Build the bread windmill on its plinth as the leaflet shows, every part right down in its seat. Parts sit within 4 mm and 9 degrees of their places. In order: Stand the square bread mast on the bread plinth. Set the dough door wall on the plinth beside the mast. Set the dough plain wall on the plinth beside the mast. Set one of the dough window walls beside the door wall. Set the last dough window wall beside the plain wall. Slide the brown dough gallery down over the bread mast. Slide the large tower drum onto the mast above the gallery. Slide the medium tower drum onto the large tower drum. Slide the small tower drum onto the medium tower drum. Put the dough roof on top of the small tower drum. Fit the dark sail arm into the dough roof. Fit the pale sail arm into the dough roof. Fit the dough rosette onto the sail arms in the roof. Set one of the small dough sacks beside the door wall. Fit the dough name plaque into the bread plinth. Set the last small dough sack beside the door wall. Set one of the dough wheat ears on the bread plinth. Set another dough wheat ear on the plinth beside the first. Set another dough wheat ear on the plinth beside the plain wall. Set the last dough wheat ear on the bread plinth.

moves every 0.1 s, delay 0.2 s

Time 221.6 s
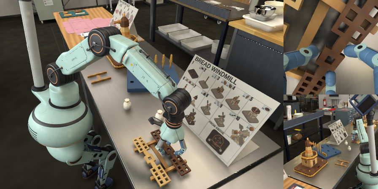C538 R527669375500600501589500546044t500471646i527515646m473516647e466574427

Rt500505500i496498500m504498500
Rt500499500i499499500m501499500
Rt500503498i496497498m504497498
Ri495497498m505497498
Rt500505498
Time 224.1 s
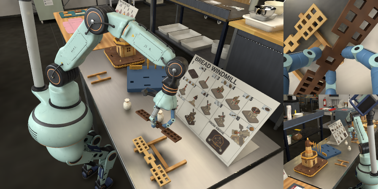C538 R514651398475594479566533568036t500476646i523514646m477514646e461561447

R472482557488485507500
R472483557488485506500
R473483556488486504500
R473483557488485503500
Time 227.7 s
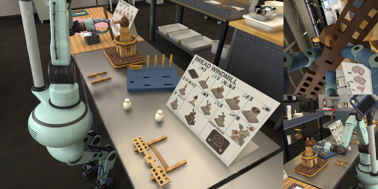C538 R444609578592503539471572563036t500476646i523513646m477513646e406544498

R517500508501500500500
R514500506
R508500503
R503499501
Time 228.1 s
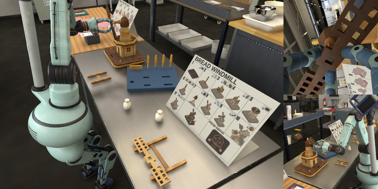C538 R448609580592503539471572564035t500476646i523513646m477513646e407544499

R502499501
R503500502
R506500503m504499499
R514500505
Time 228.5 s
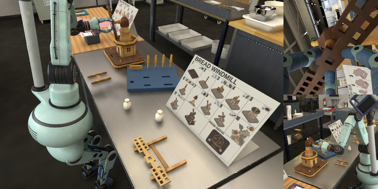C538 R451609581592503539471571564035t500476646i523513646m477512646e408544499

R521500508
R516500507
R507500503
hold
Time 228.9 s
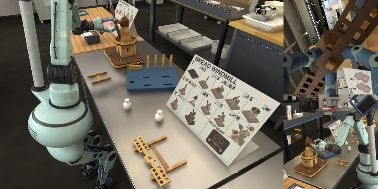C538 R457609584592503539471571564035t500476646i523513646m477513646e409545500

hold
R500500500
hold
hold
R502500501
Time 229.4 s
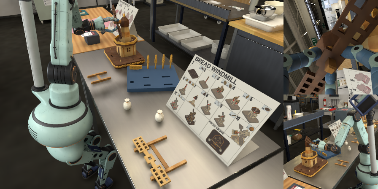C538 R458609584592503539471571564035t500476646i523513646m477513646e410545500

R504500502
hold
hold
hold
Rt500502499i498499499m502499499
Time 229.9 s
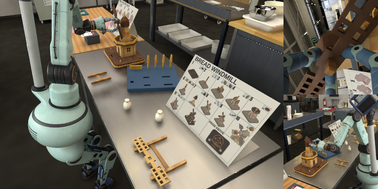C538 R459609585592503539471571564035t500476646i523513646m477513646e410545501

Rt500500499i499500500m500499500
Rt500498500i502501500m498501500
Rt500495500i504502500m496502500
Rt500491501i506503500m494504500
Ri506504500
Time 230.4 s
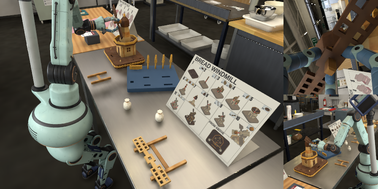C538 R459609585592503539471571564037t500475646i524514646m476513646e410545501

Rt500496500
Rm496502501
R500501501i504501501m496502501
R499502502m496502501
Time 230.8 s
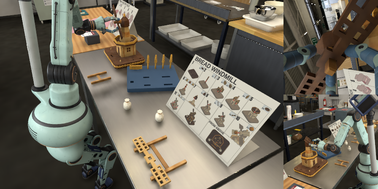C538 R459609585592503539471571564049t500467647i528517646m472516646e410545501

R497502501i504501501m496502501
R495502499
R489501496500501500500i501500500m499500500
R481501493499503501500i498499500m502499500
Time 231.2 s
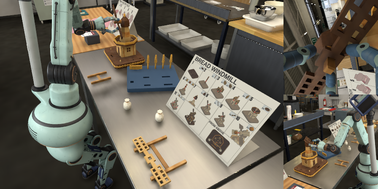C538 R458610585592503539471571564053t500467646i531518647m469518647e410545501

R477504488495510502500i497499500m503498500
R476507482490522505500
R479511473487531508500
R485514462486536511500
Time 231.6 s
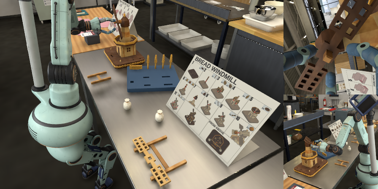C538 R451611582594505533474573563053t500467646i531517647m469518647e407545502

R493515453487537514500
R500515447488537516500
R505514444491535516500
R510514443494533516500
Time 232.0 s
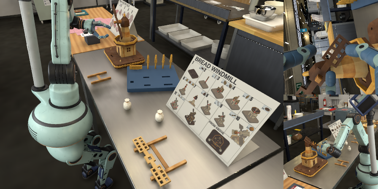C538 R444616565596521482492582556051t500467646i529517647m471517647e403549510

R513513443497531516500
R515513443500530515500
R516512444502527514500
R517512443503525513500
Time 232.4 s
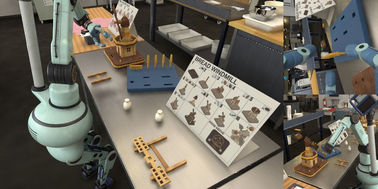C538 R447623538569538438498587550051t500467646i529517647m471517647e410548507

R518512442505524512500
R520512442507524511500
R520511442508522510500
R520511443508520508500
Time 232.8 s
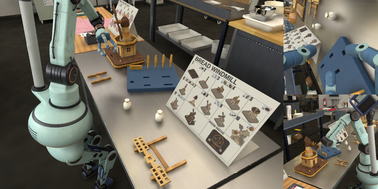C538 R453628513533551420501584554051t500467646i529517647m471517647e417544496

R519510447509518506500
R518510450509516505500
R518510450509515504500
R519509451509514503500
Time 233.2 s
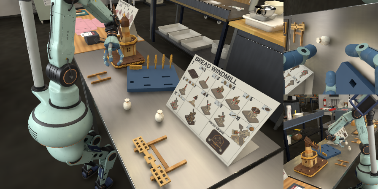C538 R460634489501563422509577563051t500467646i529517647m471517647e418541483

R518509452508513502500
R517509452508513501500
R518509452509513500500
R519509450509512498500
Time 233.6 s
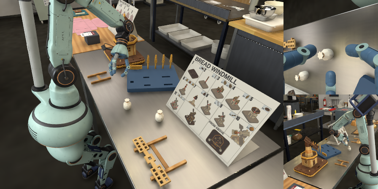C538 R467638469481573434520569570051t500467646i529517647m471517647e418540478

R520510448509512498500
R520510447509512497500
R521511444509513496500
R521511443509513495500
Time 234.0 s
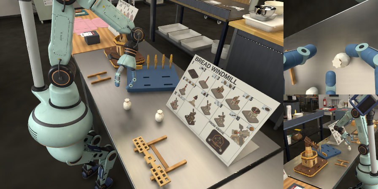C538 R474643448470581450534558574051t500467646i529517647m471517647e423540476

R522511441509512494500
R522512441508511493500
R522512440508512493500
R522512440508512492500
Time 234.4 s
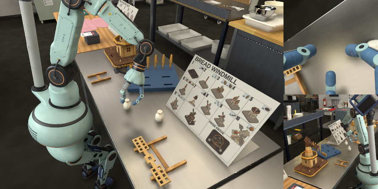C538 R483648425467589469552544573051t500467646i529517647m471517647e436544468

R522513440507511491500
R521513442506511490500
R521513442505511489500
R520513444504511489500
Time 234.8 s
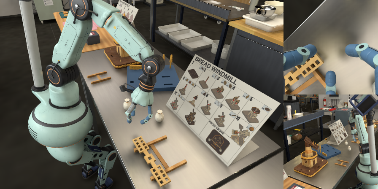C538 R493653400473595487569529567051t500467646i529517647m471517647e448551452

R518512450504510489500
R516511456503509490500
R512510464502508490500
R509510472501508490500
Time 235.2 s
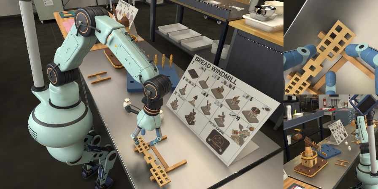C538 R503659377487599498582512556051t500467646i529517647m471517647e455560434

R505507481500506493500
R502503491500503496500
hold
R500500500
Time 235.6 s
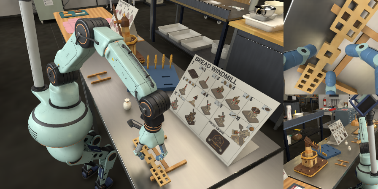C538 R507663365499600501588501547051t500467646i529517647m471517647e456566424

hold
R501503500
R501508501
R501510501
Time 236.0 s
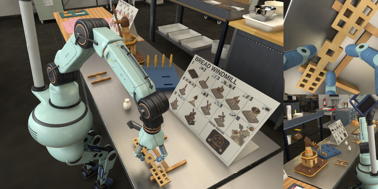C538 R507663364500600501589499546051t500467646i529517647m471517647e456566424

R500509500
R500508500
R500506500
R500503500
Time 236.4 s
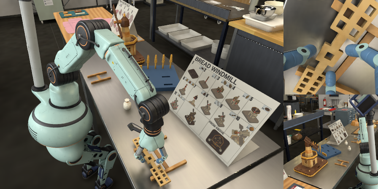C538 R508666365500600501589499546051t500467646i529517647m471517647e457567423

R500501500
hold
hold
Rt500504501i495497500m505497500
hold
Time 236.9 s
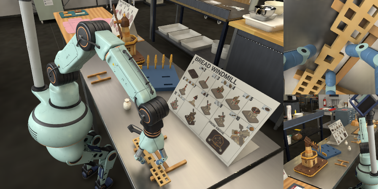C538 R508668365500600501589499546051t500467646i529517647m471517647e457567423

Rt500505500i495497500m505497500
Rt500506500i495497500m505497500
Rt500506500i495497500m505497500
Rt500503500i499500500m501500500
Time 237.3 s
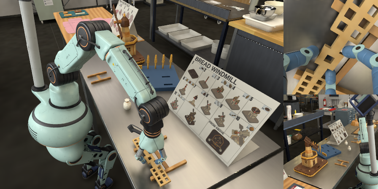C538 R508668365500600501589499546040t500472647i525514647m476514647e457567423

Rt500503498i495497497m506497497
Rt500504498i494496497m507496497
R500500500
R500497500i494497498m506497498
R500493500
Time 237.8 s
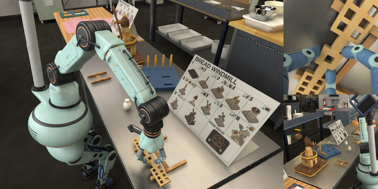C538 R508668365500600501589499546037t500474647i523513647m477513647e457567423

R500489500i494498498
R500487500
R500486500
R500489500
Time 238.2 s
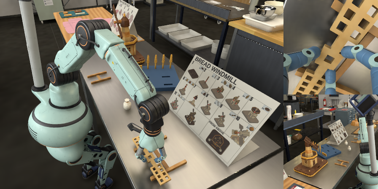C538 R508665365500600501589499546037t500474647i523513647m477513647e456567424

hold
hold
hold
R500492514498499506500
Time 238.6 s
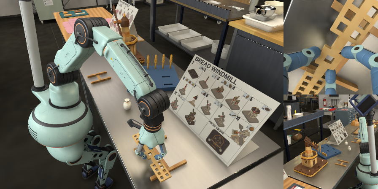C538 R508661365500600501589499546036t500474647i523513647m477513647e455565425

R499483529497498511500
R496480542495497513500
R491480551492497514500
R487481555490497514500
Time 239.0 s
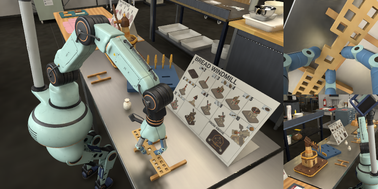C538 R507658370492600499588507547036t500474647i523513646m477513647e456563429

R485482556490497512500
R483483558488496510500
R482484558487495508500
R482486558487495506500
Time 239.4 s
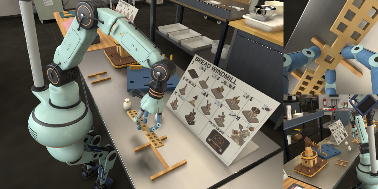C538 R502650393474595485582530549036t500474647i523514646m477513647e453554448

R482487558486495504500
R481486558485494502500
R480487558485494500500
R479488557486493498500
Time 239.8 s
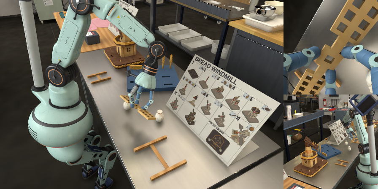C538 R494643418468587463575547547036t500474647i523514646m477513647e442546466

R479488557486493497500
R480489555487493495500
R482490552488492493500
R482490550490492492500
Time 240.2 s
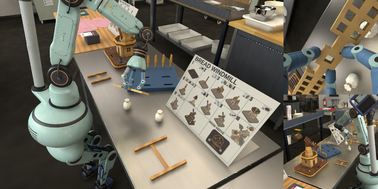C538 R485637442475577441571556543036t500474647i523514646m477513647e428542476

R482490548491492491500
R482491547491491490500
R482491547492491490500
R481491548493490488500
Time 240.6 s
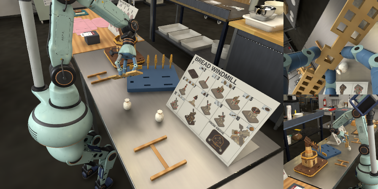C538 R477633464493567427573554542036t500474647i523514646m477513647e419540479

R481491549495490487500
R480491550496489486500
R480491552497487484500
R480491553498486483500i495497499m506498498
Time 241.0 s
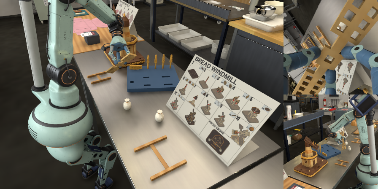C538 R470628484516558420575546548036t500474647i523513646m477513647e416540481

R479490555500485482500
R479490556503484481500
R479490556505483480500
R480490555507482480500
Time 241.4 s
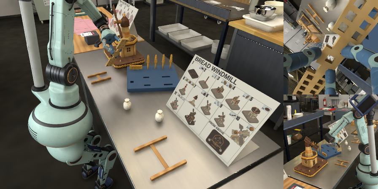C538 R462623507547547425573528563035t500475646i524513647m478512647e415541488

R480490555510480481500
R481490555512479482500
R482490554515478482500
R484490554518476483500i494499498m505499498
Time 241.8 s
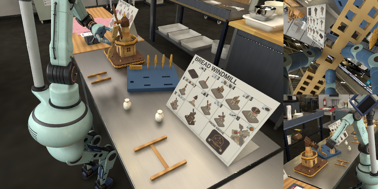C538 R455619532577535447557501582035t500475646i524513647m478512647e411544497

R485489555520475484500
R488490552522474487500
R492491549523473489500
R496491542523473492500
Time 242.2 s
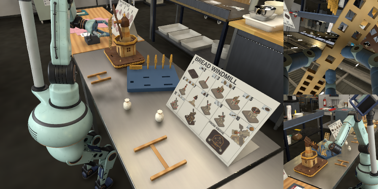C538 R448613557596522484523467592035t500475646i523513647m478513646e406545502

R500492536521475494500
R507495525516481497500t500502499
R511497516511487499500i494498498
R508499508506493499500
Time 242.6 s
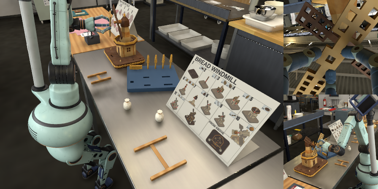C538 R446609577596507525485438577035t500475646i523513647m478513646e405545501

hold
R500500501500499500500
hold
hold
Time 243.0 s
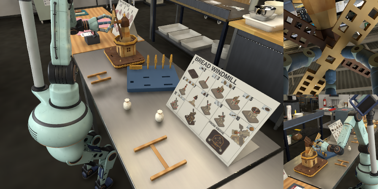C538 R449609582593503537475430568035t500475646i523513647m478513646e407544500

R502500500499500501500
R503500500498500502500
R504499501
R504500501
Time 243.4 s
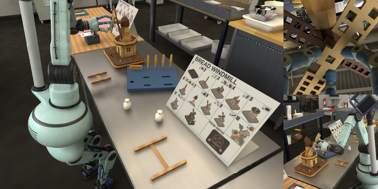C538 R450609582593504537476431568035t500475646i523513647m478513646e407544500

R503500501
R504500502
R510500503
R515500504
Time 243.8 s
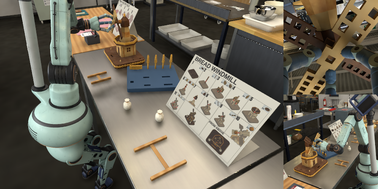C538 R451608582593505537477431569035t500475646i523513647m478513646e408544499

R512500503
R506500502
hold
hold
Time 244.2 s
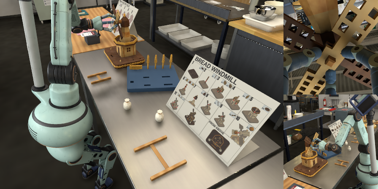C538 R456608584593506537477431569035t500475646i523513647m478513646e409544499

Rt500501499i495499498m504499499
Rt500501500i498500500m501500500
Rt500499500i501501500m499501500
Rt500497500i503502500m497502500
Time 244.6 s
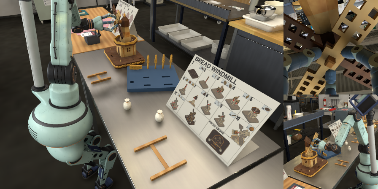C538 R456608584593505537477431569036t500475646i523513647m478513646e409544499

Rt500495500i505503500m496503500
Rt500493500i506503500m494504500
Ri504502500
Ri501501500m497501500
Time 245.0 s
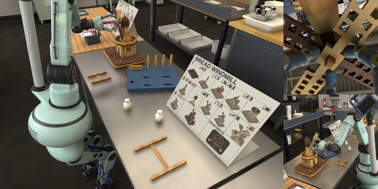C538 R456608584593505537477431569043t500471646i527516647m474515647e409544499

R500499501
hold
R498498501
R496498500
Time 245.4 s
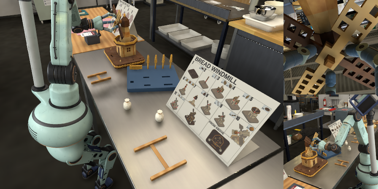C538 R456608584593505537477431569051t500467646i529517647m471516647e409544499

R492499498
R485500494499500500500
R478500489498502500500
R473503479494507501500
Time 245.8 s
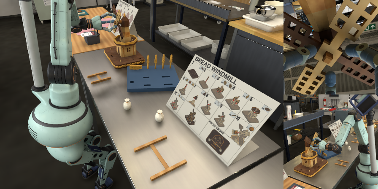C538 R454608583593505537477431569051t500467646i529517647m471516647e409544499

R474506469490511503500
R491510458487515505500
R510514451484519507500
R527517451484519508500
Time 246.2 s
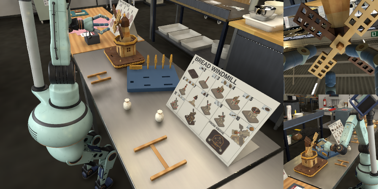C538 R443609572596511526486439578051t500467646i529517647m471516647e406543497

R536518456486516508500
R542517459488514509500
R545516460490513509500
R547516462491512509500
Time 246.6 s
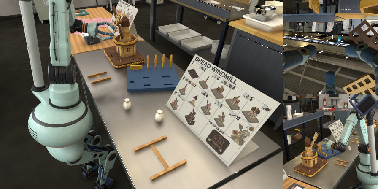C538 R455617551597525498513458590051t500467646i529517647m471516647e408542492

R549517463491512510500
R550516466492511510500
R550515467494509510500
R551515466495508510500
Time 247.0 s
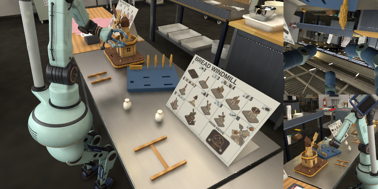C538 R475625534590536477533473590051t500467646i529517647m471516647e413541487

R552515466496508510500
R552515468496508509500
R553515469497507509500
R554515469498506509500
